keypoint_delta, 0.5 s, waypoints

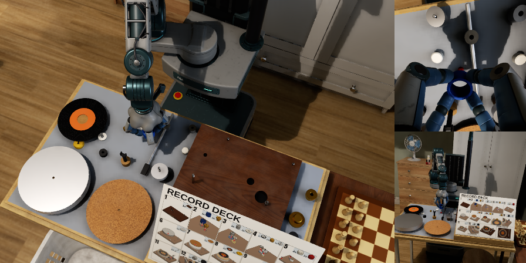R -147 1202 608, -1 100 0, 24 0 -97, 34, tips 0 -27 156, 26 0 156, 0 26 155, -27 0 156. Base. Camera 2053, 1 89 45, 100 -1 0

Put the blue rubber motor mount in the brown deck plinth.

R669495400511501488490501514t500507497i487500495m500489496r512500496 B500500500
